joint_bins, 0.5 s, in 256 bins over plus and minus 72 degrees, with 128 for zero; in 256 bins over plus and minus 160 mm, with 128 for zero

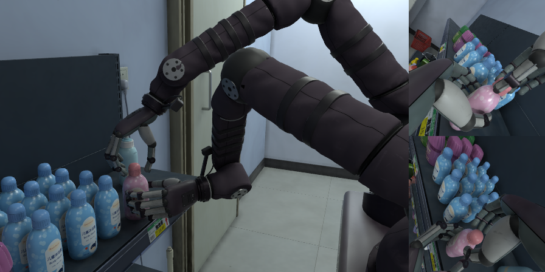R joints -27 38 -5 92 -5 24 -19, 657 11 1052, 0 -1 -100, 74 67 -1, 40, tips 15 14 139, 21 69 140, 4 69 141, -12 70 136, -27 72 121. L joints -28 71 9 87 67 -100 48, 658 9 994, 99 10 -11, 10 -99 0, 45, tips 16 -10 140, 21 -70 141, 4 -70 140, -13 -69 136, -27 -67 121. Torso joints 590. Camera 198 658 1353, 38 -89 -27, -92 -40 0

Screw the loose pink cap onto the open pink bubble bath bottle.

159 153 173 83 127 196 45 89 128 128 128 128 128 128 128 128 128 128 128 128 128 128 128 128 128 128 128 128 128 128 67 128 128 128 128 128 128 128 128 128 128 128 128 128 128 128 128
